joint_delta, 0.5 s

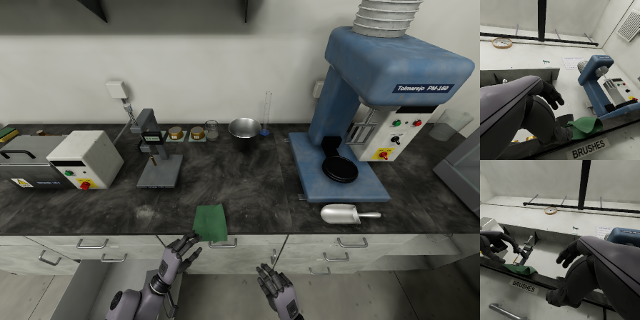R joints -22 3 98 146 -48 -131, 395 -69 800, 79 57 -22, 26 0 96, 55, tips 15 12 124, 24 81 125, 5 82 125, -11 40 66, -27 38 59. L joints -10 18 97 147 -41 -111, 478 145 843, 71 -66 -25, -33 0 -95, 46, tips 15 -16 124, 23 -77 125, 5 -77 125, -11 -40 66, -27 -38 60. Torso joints 390. Base. Head 0 46. Camera 241 0 1505, 70 0 -72, 0 -100 0

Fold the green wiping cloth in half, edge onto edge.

R500500500500500500501t500500500i500500500r500500500l500500500 L580473247622196255501t500500500i500501500r500500500l500500500
